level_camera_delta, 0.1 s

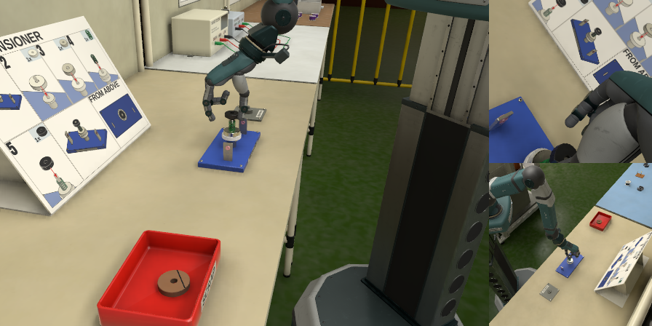R -35 332 873, 1 100 0, -99 1 -13, 32, tips 15 11 125, 15 74 125, 6 43 73. Base. Camera 424, 1 46 89, 100 -3 0

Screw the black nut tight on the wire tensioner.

R501500488500497501489t501511499i500499500m500500500 B500500500
